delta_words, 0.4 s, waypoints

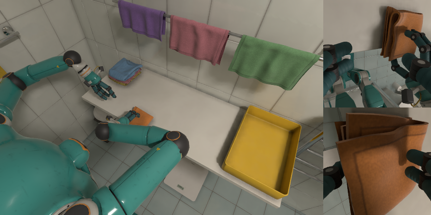R -166 793 514, 31 71 63, 44 -70 57, 69, tips 0 -44 145, 12 43 146, -12 43 146. L -280 692 611, 52 83 -20, 70 -55 -45, 60, tips 0 39 146, 12 -38 147, -12 -38 147. Base. Camera 1667, -2 79 61, 100 2 0

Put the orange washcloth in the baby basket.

R right 4 up 40 away 6 open 1t500501500i500499500m500499500 L right 0 tipaway 0 open 1t500500500i500500500m500500500 B500500500
